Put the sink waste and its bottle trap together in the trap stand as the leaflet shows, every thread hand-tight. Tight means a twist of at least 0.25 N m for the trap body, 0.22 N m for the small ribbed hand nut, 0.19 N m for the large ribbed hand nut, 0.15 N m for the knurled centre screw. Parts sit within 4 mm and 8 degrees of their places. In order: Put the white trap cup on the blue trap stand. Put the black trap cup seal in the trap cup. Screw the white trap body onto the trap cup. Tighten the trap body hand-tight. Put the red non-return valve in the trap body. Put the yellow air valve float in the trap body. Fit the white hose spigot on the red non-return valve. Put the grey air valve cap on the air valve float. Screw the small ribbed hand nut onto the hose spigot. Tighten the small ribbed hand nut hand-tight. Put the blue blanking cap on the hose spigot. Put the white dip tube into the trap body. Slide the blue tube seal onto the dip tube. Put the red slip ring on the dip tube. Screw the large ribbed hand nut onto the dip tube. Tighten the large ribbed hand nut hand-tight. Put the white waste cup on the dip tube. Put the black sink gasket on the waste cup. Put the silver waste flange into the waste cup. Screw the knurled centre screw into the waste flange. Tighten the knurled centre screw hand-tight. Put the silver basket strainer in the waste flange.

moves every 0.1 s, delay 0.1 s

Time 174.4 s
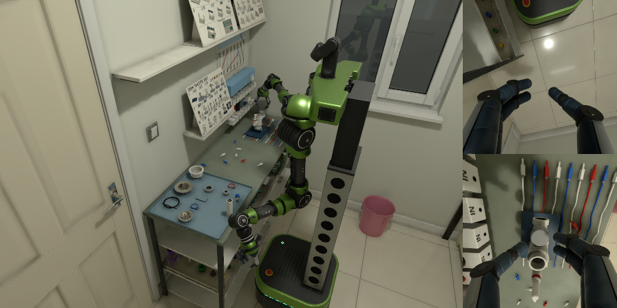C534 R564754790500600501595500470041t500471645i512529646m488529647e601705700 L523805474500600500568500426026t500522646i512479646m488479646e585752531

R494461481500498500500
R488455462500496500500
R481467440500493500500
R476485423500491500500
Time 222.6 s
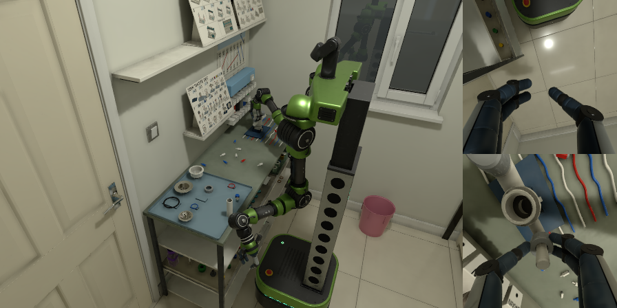C534 R549765761500600500562500421027t500479644i512522646m488523646e596734672 L523805474500600500568500426026t500522646i512479646m488479646e585752531

R500498498500497500500t500505499i500496499m500495499
R501498498500495500500t500499500i500501500m500501500
R501498499500490500500t500498500i500502500m500502500
R501499498500472500500t500498500i500503500m500503500
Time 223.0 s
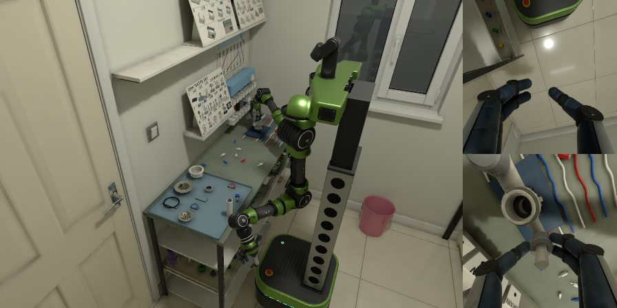C534 R549764761500600500564500424030t500477645i512523646m488524647e596734672 L523805474500600500568500426026t500522646i512479646m488479646e585752531

R500499498500452500500
R500499498500436500500
R500499499500428500500
R500498499500425501500
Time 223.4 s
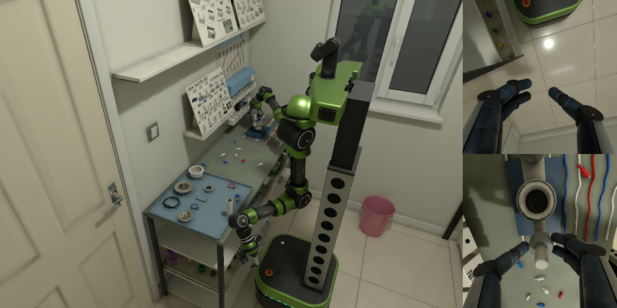C534 R549765760501600499593498464034t500475645i512526646m488526647e597731676 L523805474500600500568500426026t500522646i512479646m488479646e585752531

R500498499500428502500t500499500
R499497498500447502500t500498500
R499497498499469502500
Ri500501500
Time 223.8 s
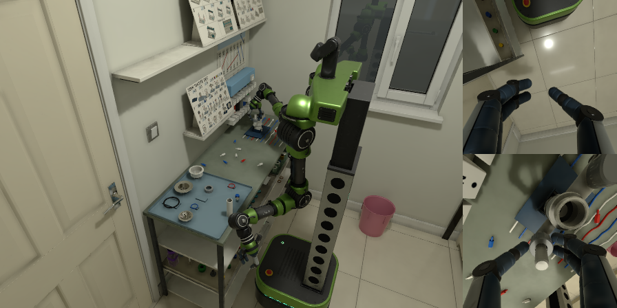C534 R549765760501600501594499533035t500474645i512526646m488526647e596723685 L523805474500600500568500426026t500522646i512479646m488479646e585752531

R501498499
Rt500499500
hold
Rt500503501i500496500m500496500
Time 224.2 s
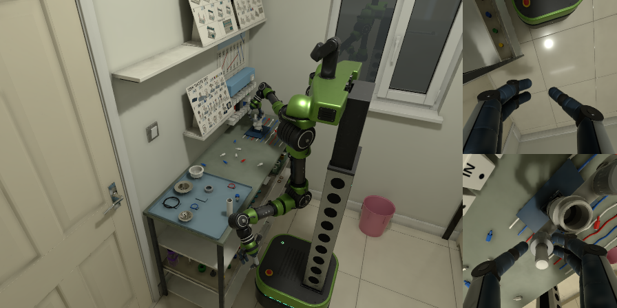C534 R549764760500600500592500539037t500473645i512527646m488526647e595721687 L523805474500600500568500426026t500522646i512479646m488479646e585752531

R500499499501502500500i500495500m500495500
R500499499501503500500t500504500m500495500
R500499499500504500500t500505500i500495500m500500499
R501499498500508500500t500504499i500498500m500497499
R501499499500527500500t500509497i500494498m500492498
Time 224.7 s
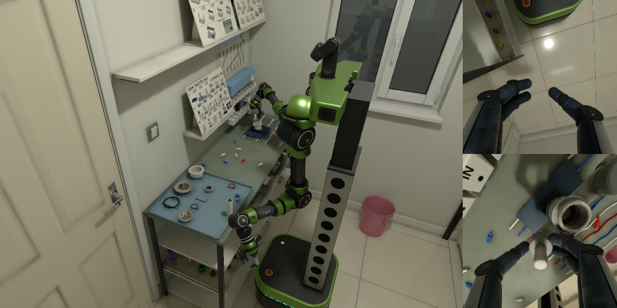C534 R549764760500600500593500537030t500476646i512522647m488523647e595721687 L523805474500600500568500426026t500522646i512479646m488479646e585752531

R501499499500548500500t500514495i500490497m500487497
R501499500500565500500i500489496m500487496
R500499499501572500500t500516494i500488496m500486496
R500499499501575501500t500517493i500486495m500485495
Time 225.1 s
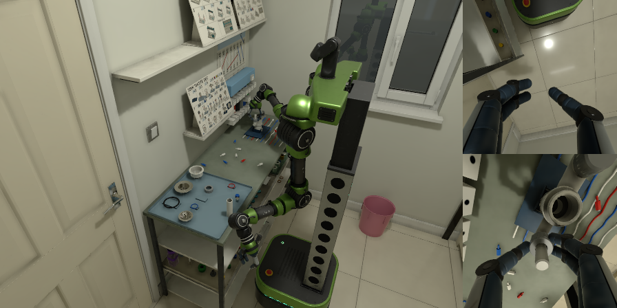C534 R549765761501600499600499497027t500478645i512521646m488522646e597727682 L523805474500600500568499426026t500522646i512479646m488479646e585752531

R499499499502573501500t500519492i500485494m500483494
R499498500502554501500
R499498500
Rt500518493
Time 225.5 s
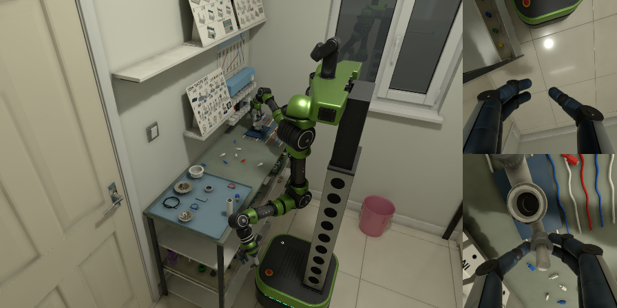C534 R549765761500600499570499429026t500479644i512521646m488522646e596733673 L523805474500600500568500426026t500522646i512479646m488479646e585752531

hold
hold
hold
R500498499500499500500t500514495i500488496m500487496
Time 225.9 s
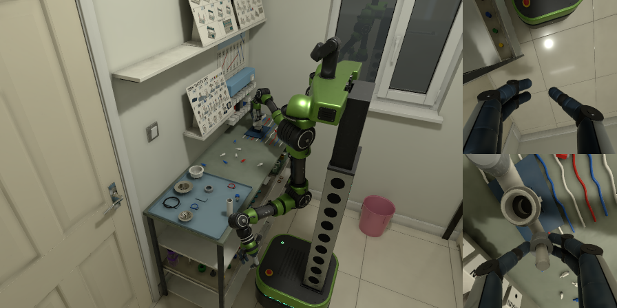C534 R549765761500600500562500422026t500479644i512521646m488522646e596734672 L523805474500600500568500426026t500522646i512479646m488479646e585752531

R500498499500497500500t500505499i500496499m500496499
R500498499500495500500t500499500i500501500m500501500
R501498498500491500500t500498500i500502500m500502500
R501498498500473500500t500497500i500503500m500503500
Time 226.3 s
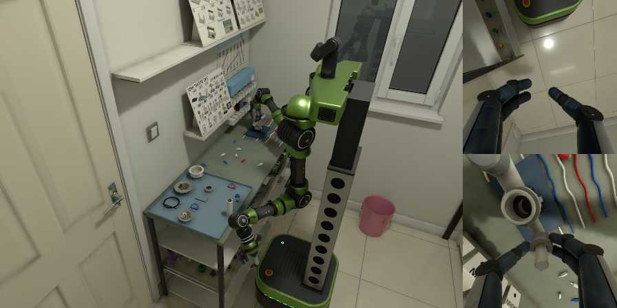C534 R549765761500600500565500424029t500477645i512523646m488523646e596733673 L523805474500600500568500426026t500522646i512479646m488479646e585752531

R501499497500452500500
R500499498500436500500
R500499499500428501500t500500499
R500498499500425502500
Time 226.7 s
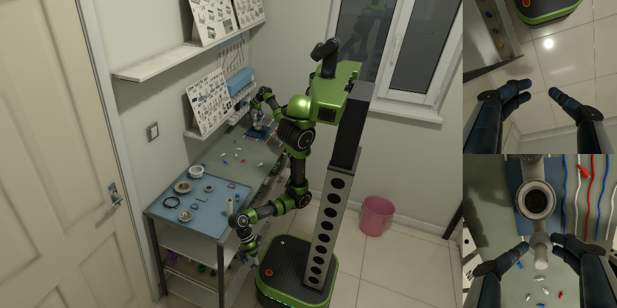C534 R549765760502600499593498464034t500474645i512525646m488526646e597731676 L523805474500600500568500426026t500522646i512479646m488479646e585752531

R500498499500428502500t500499500i500501500m500501500
R499497498500447502500t500498501
R499497498500469502500i500501500
Ri500501500
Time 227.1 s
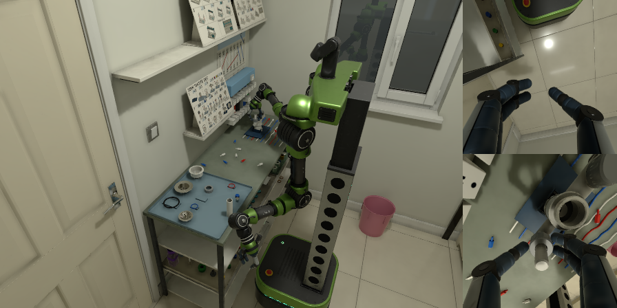C534 R549765760501600501595499533036t500473645i512526646m488526646e596723685 L523805474500600500568500426026t500522646i512479646m488479646e585752531

hold
hold
hold
R501499499500501500500t500504500i500497500m500496500
R501499499500503500500i500496500m500495500
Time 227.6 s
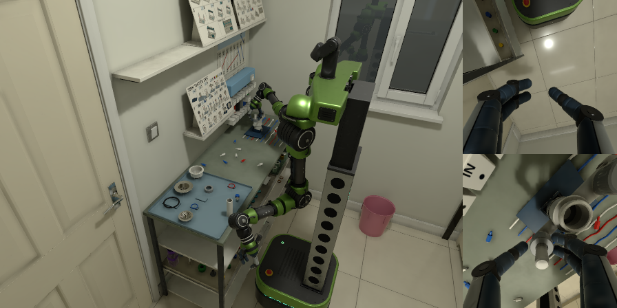C534 R549765760500600500592500539037t500473645i512526646m488527647e595721687 L523805474500600500568500426026t500522646i512479646m488479646e585752531

R501499499500504500500t500505500
R500499499500508500500t500504500i500496500m500501500
R500499499500527500500t500499500i500496500m500501500
R500499500500548500500t500507498i500495499m500493498
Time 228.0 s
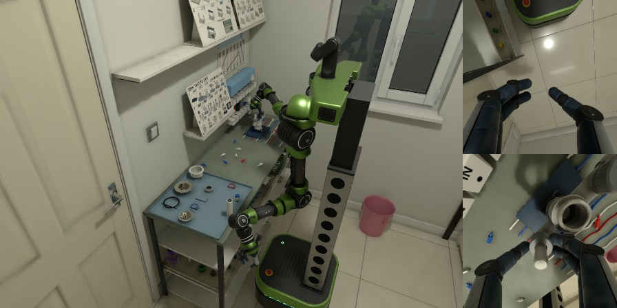C534 R549765760500600500594500535030t500476646i512523646m488524647e596722686 L523805474500600500568500426026t500522646i512479646m488479646e585752531

R501499499500565500500t500513495i500491497m500488497
R500499499500572500500t500518493i500489496m500485495
R500499499501575500500t500518493i500488496m500485496
R499498500502573501500t500519492i500486495m500483494
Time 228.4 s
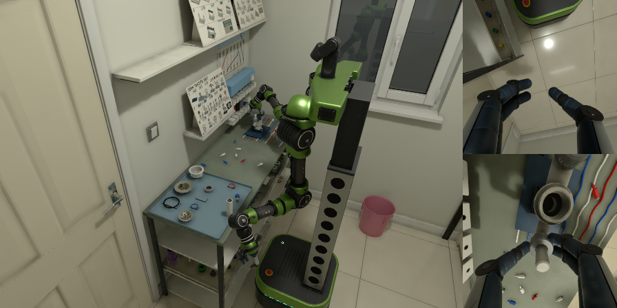C534 R549765760501600499597498478027t500478644i512521646m488523646e597729679 L523805474500600500568500426026t500522646i512479646m488479646e585752531

R499498500502554501500
Rt500518493
hold
R500497499501505500500
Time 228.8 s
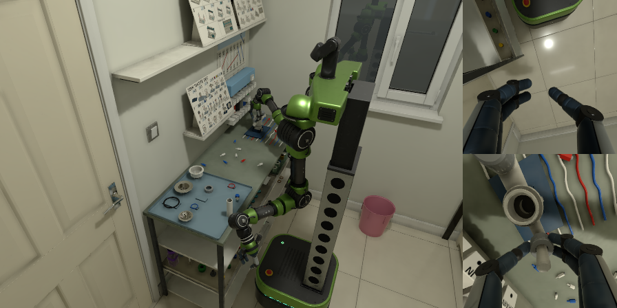C534 R549765761500600499565499424026t500479644i512521646m488523646e596733673 L523805474500600500568499426026t500522646i512479646m488479646e585752531

hold
hold
hold
R500498498501499500500t500514495i500489496m500487496
R500498498500497500500t500505499i500496499m500496499
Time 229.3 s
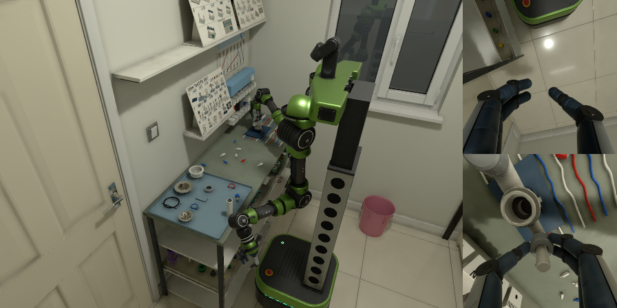C534 R549765761500600500562500421026t500479644i512521646m488523646e596734672 L523805474500600500568500426026t500522646i512479646m488479646e585752531

R500498498500495500500t500499500i500501500m500501500
R500498499500490500500t500498500i500502500m500502500
R500498498500472500500t500498500i500503500m500503500
R501499498500452500500
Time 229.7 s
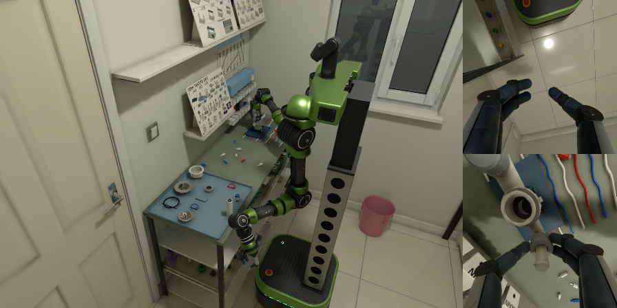C534 R549765761500600500566500424030t500477645i512522646m488525646e596733673 L523805474500600500568500426026t500522646i512479646m488479646e585752531

R501499498500436501500m500501500
R501499499500428501500t500500499
R500498499500425502500t500500499
R500498499500428502500
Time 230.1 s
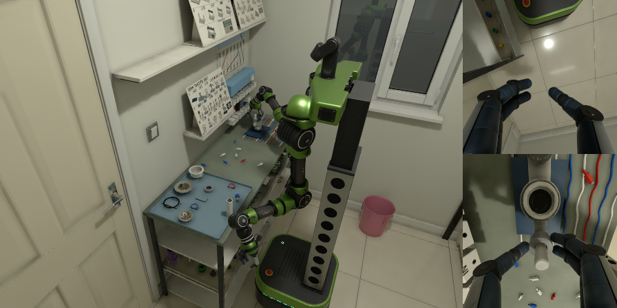C534 R549765760502600500596498473033t500475645i512525646m488527646e597730678 L523805474500600500568500426026t500522646i512479646m488479646e585752531

R499497498499447502500
R499497498499469502500
Rt500499501i500501500
Rt500498501
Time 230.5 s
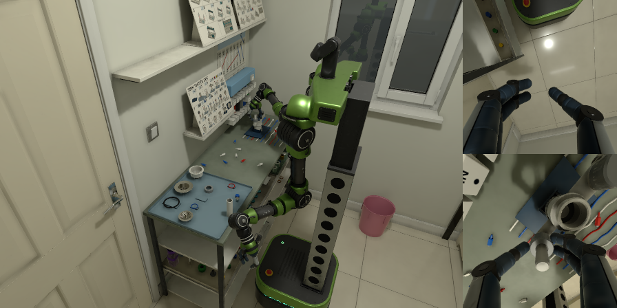C534 R549765760500600500593500536033t500475644i512525646m488527646e595722686 L523805474500600500568500426026t500522646i512479646m488479646e585752531

Ri500501500
hold
Rt500502501i500497500m500496500
R501499499500502500500t500503501i500496500m500495500
R501499499501503500500t500504500
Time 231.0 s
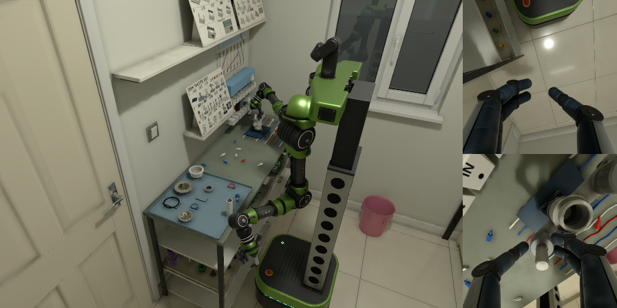C534 R549765760500600500592500539035t500474645i512525646m488526646e595721687 L523805474500600500568500426026t500522646i512479646m488479646e585752531

R501499499501504500500t500505500i500496500m500501500
R500499499500508500500t500501500i500501500m500499500
R500499499500527499500t500508497i500494498m500493498
R500499499500548499500t500515494i500488496m500485496
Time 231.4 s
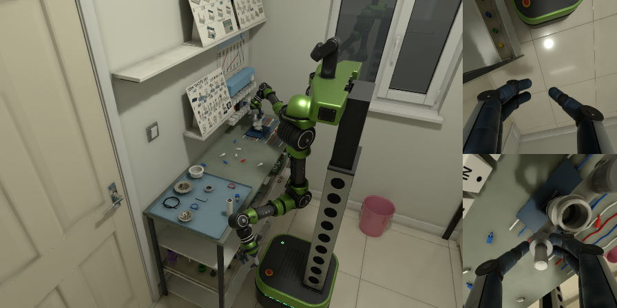C534 R549765760500600500594500535030t500477646i512523647m488525647e596722686 L523805474500600500568500426026t500522646i512479646m488479646e585752531

R501499499500564500500m500487496
R500499499501572501500m500487496
R500499499501575501500t500515494i500487496m500485495
R499499500502573501500t500517493i500485495m500484494
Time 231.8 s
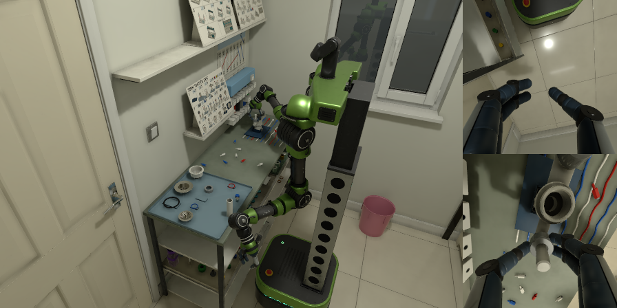C534 R549765760501600499599499488026t500479644i512522646m488523646e597729679 L523805474500600500568499426026t500522646i512479646m488479646e585752531

R499498501502554501500t500518493i500484495m500483494
hold
hold
R500498499501505500500
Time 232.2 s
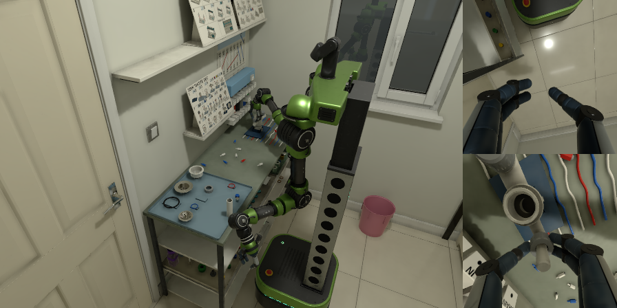C534 R549765761500600499565500424026t500479644i512522646m488523646e596734673 L523805474500600500568499426026t500522646i512479646m488479646e585752531

hold
hold
hold
R500498498500498500500t500513495i500488496m500487496
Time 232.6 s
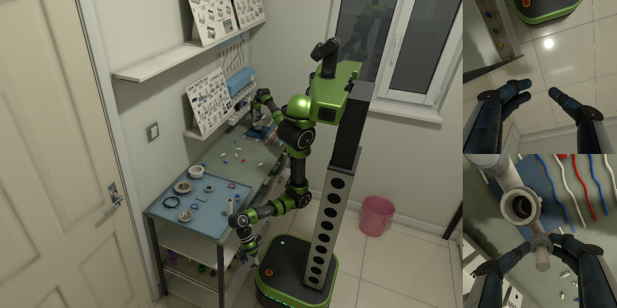C534 R549765761500600500562500421026t500479644i512522646m488523646e596734672 L523805474500600500568500426026t500522646i512479646m488479646e585752531

R501498498500497500500t500505499i500496499m500496499
R501498498500495500500t500499500i500501500m500501500
R501498499500490500500t500498500i500502500m500502500
R500498498500472500500t500498500i500503500m500503500
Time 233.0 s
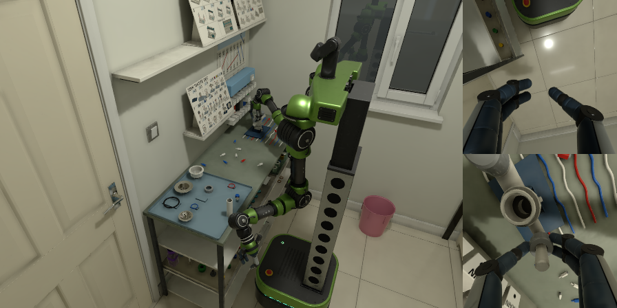C534 R549765761500600500564500424029t500477645i512523646m488524646e596734672 L523805474500600500568500426026t500522646i512479646m488479646e585752531

R500498498500452500500
R500499498500436500500
R501499499500429501500
R500498499500425501500t500500499
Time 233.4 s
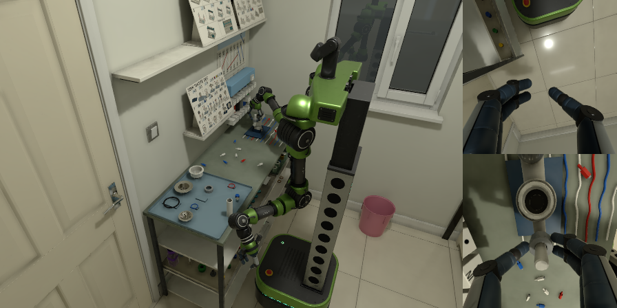C534 R549765760502600500593498464033t500476645i512525646m488526646e597731676 L523805474500600500568500426026t500522646i512479646m488479646e585752531

R500498499500428502500
R499497498500447502500
R499497498499469502500t500499500
Rt500498501i500501500
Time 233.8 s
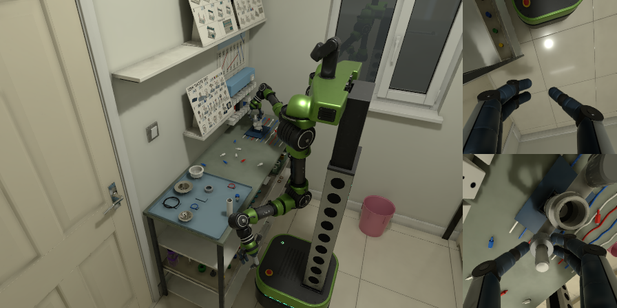C534 R549765760501600501595499533033t500476644i512525646m488526646e596723685 L523805474500600500568500426026t500522646i512479646m488479646e585752531

hold
hold
hold
R501499499500502500500t500502501i500497501m500496500
R501499499500503500500t500503501i500496501m500495500
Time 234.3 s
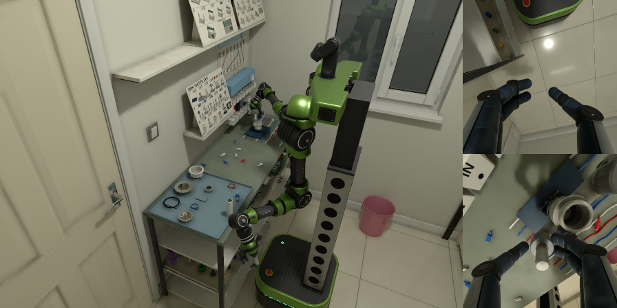C534 R549765760500600500592500539036t500474645i512526646m488527646e595721687 L523805474500600500568500426026t500522646i512479646m488479646e585752531

R501499499501504500500t500504500m500499500
R500499499501508500500t500505500i500495500m500501500
R500499499500527500500t500504499i500496499m500496499
R500500499500548500500t500512496i500490497m500489497
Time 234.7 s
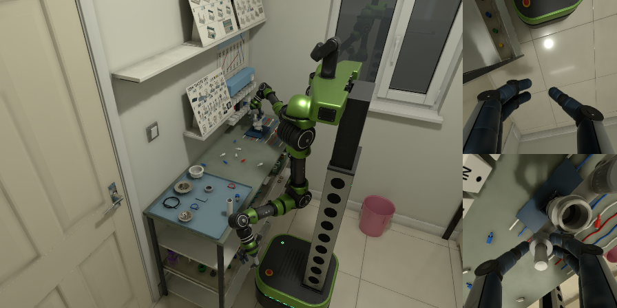C534 R549765760500600500594500535031t500476645i512523647m488525647e595722686 L523805474500600500568500426026t500522646i512479646m488479646e585752531

R501500499500564500500t500518492i500484494m500483495
R500499499500572500500t500520491i500484494m500483494
R500499499501575500500t500520492i500484494m500482495
R499498500502573501500t500519493
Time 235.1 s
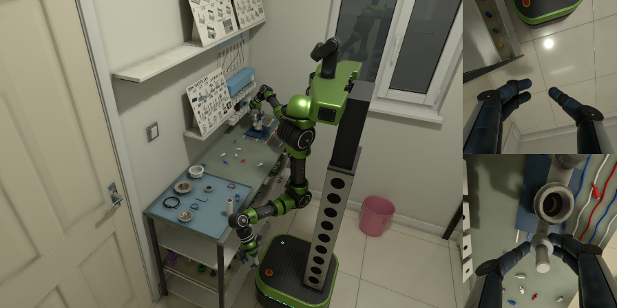C534 R549765760501600499597498478026t500479644i512521646m488524646e597729679 L523805474500600500568500426026t500522646i512479646m488479646e585752531

R499498500502554501500
Rm500482494
hold
R500497499501505500500
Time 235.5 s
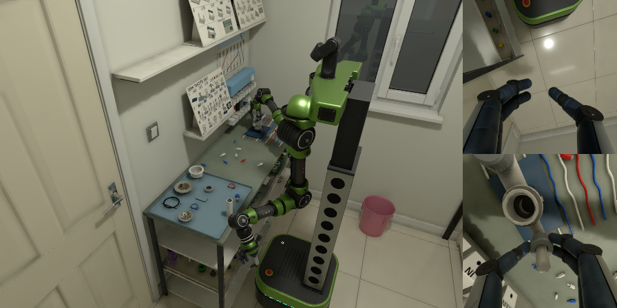C534 R549765761500600499565499424026t500479644i512521646m488523647e596734673 L523805474500600500568499426026t500522646i512479646m488479646e585752531

Rt500513495i500488496m500487496
Rt500513496i500489497
hold
Rt500510497i500492497m500491497
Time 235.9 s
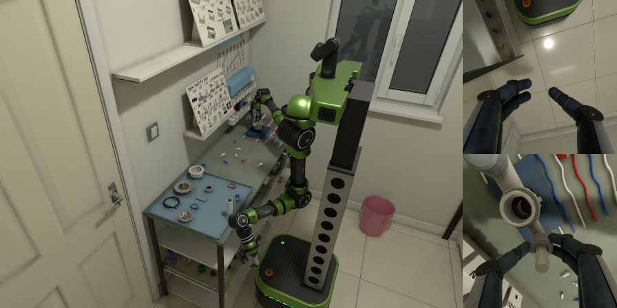C534 R549765761500600499562500421026t500479644i512521646m488523647e596734672 L523805474500600500568500426026t500522646i512479646m488479646e585752531

R500498499500498500500t500504499i500497499m500497499
R500498498500497500500t500500499i500501500m500501500
R501498498500495500500t500498500i500502500m500502500
R501498498500490500500t500497500i500503500m500503500
R501499498500472500500t500498500
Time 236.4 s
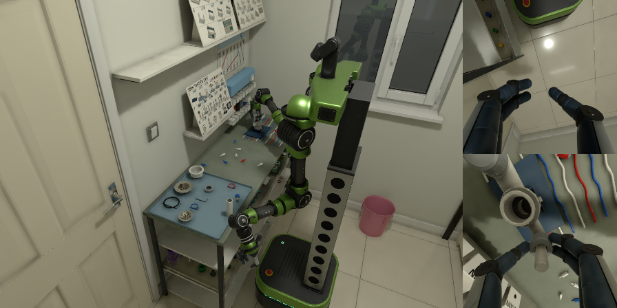C534 R549765761500600500563500422029t500477645i512522646m488524647e596734672 L523805474500600500568500426026t500522646i512479646m488479646e585752531

R500499498500452500500i500502500
R500500498500436500500
R500499499500428501500
R500498499500425502500
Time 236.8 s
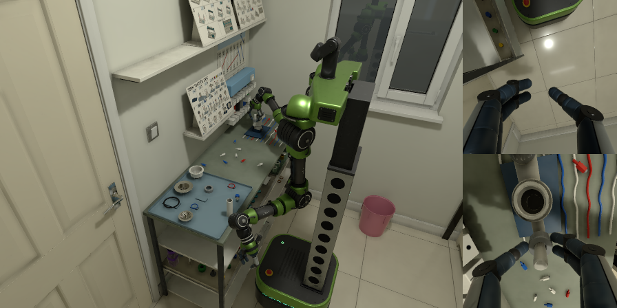C534 R549765760502600499589498455034t500474645i512525647m488527647e597731676 L523805474500600500568500426026t500522646i512479646m488479646e585752531

R500497499500428502500
R500497498500447502500
R499497498500469502500i500501500
Rt500499500
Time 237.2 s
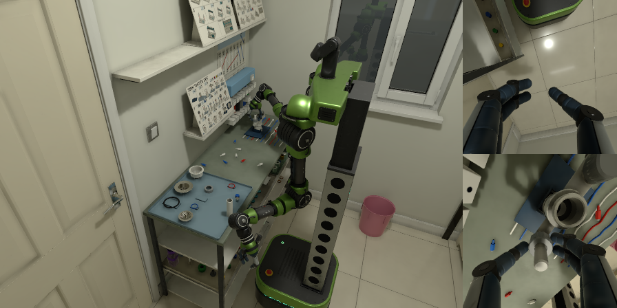C534 R549765760501600501596499528035t500474645i512525647m488527647e596723685 L523805474500600500568500426026t500522646i512479646m488479646e585752531

Rt500498501
Ri500501500
R501499499
Rt500504500i500496500m500496500
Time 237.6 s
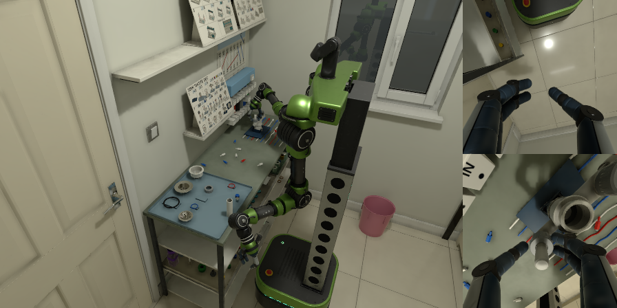C534 R549765760500600500592500539037t500472646i512526647m488527647e595721687 L523805474500600500568500426026t500522646i512479646m488479646e585752531

R501499499500502500500t500505500i500495500m500495500
R501499499500503500500t500505500i500495500m500495500
R501499499500504500500t500505500i500500499m500495500
R500499499500508500500t500505499i500496499m500497499
R500499499500527500500t500513495i500490497m500491497
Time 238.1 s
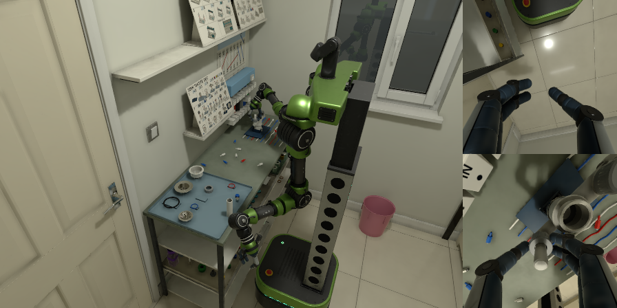C534 R549765760500600500593500537030t500476646i512524647m488524647e595721686 L523805474500600500568500426026t500522646i512479646m488479646e585752531

R500500500500548499500t500520492i500484495m500485495
R501499500500565500500t500521491i500483494m500483494
R501499499500572500500i500482495m500482494
R500499499501575501500
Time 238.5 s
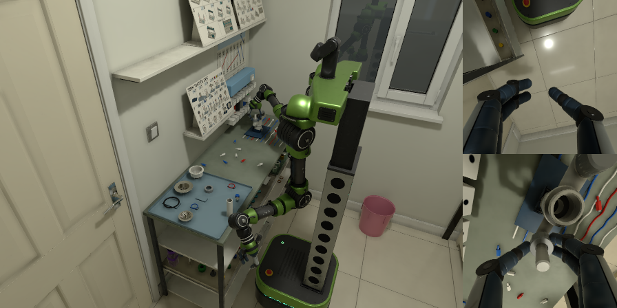C534 R549765761501600499600499498027t500479645i512523646m488523647e597727681 L523805474500600500568499426026t500522646i512479646m488479646e585752531

R500499500502573501500
R499498500502554501500i500482494
R499498500
hold
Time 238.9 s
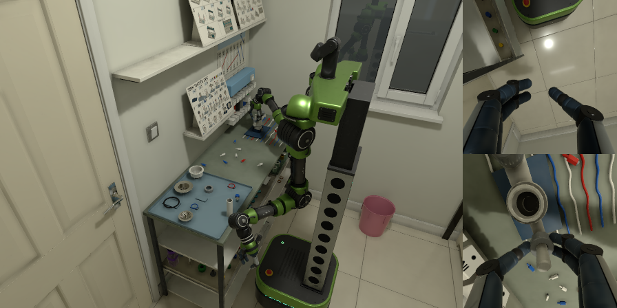C534 R549765761501600499570499429027t500479644i512523647m488523647e596733673 L523805474500600500568500426026t500522646i512479646m488479646e585752531

R500498499501505500500
hold
hold
hold
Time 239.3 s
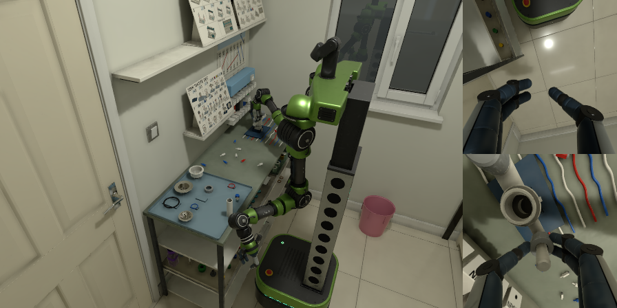C534 R549765761500600500562500421027t500479644i512523647m488523646e596734672 L523805474500600500568500426026t500522646i512479646m488479646e585752531

R500498499500498500500t500514495i500486496m500486496
R500499499500497500500t500505499i500495499m500495499
R500498499500495500500t500499500i500501500m500501500
R501499498500490500500t500498500i500502500m500502500
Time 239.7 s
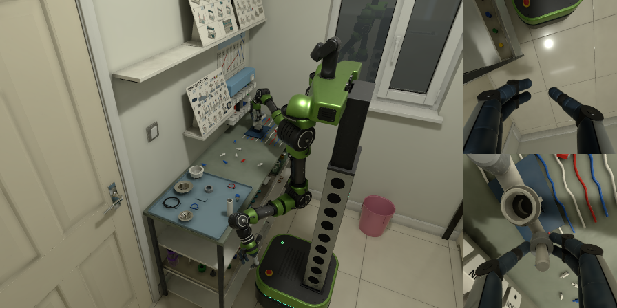C534 R549765761500600500563500422028t500478645i512523647m488523647e595734672 L523805474500600500568500426026t500522646i512479646m488479646e585752531

R501499498500472500500t500498500i500504500m500504500
R501499498500452500500
R500499498500436500500m500502500
R500499498500428501500
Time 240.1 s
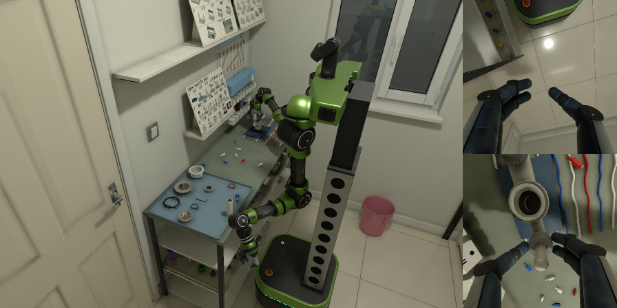C534 R549765760502600500585498447034t500475645i512526647m488527647e596733674 L523805474500600500568500426026t500522646i512479646m488479646e585752531

R500498499500425502500t500499499
R500498499499428502500
R499497499499447502500
R499497498499469502500t500499501
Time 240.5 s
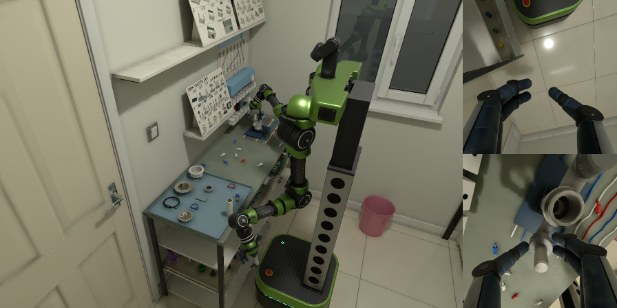C534 R549766760501600500598498522035t500475644i512527647m488527647e596725683 L523805474500600500568500426026t500522646i512479646m488479646e585752531

Rt500498501
hold
hold
hold
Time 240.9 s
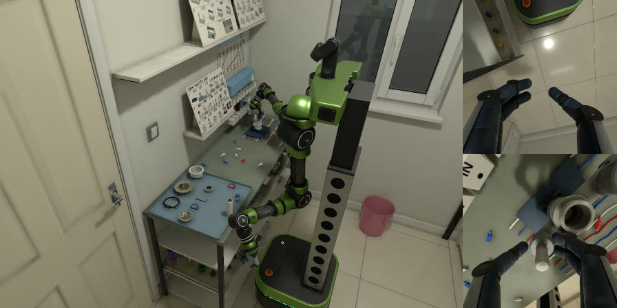C534 R549765760500600500592500539037t500473645i512527647m488527647e595721687 L523805474500600500568500426026t500522646i512479646m488479646e585752531

R501499499500502500500t500504500i500495500m500495500
R501499499500503500500
R501499499501504500500t500504500i500494500m500495500
R500499499501507500500t500504501i500494500m500499500
R500499499500520500500t500503499i500497499m500496499
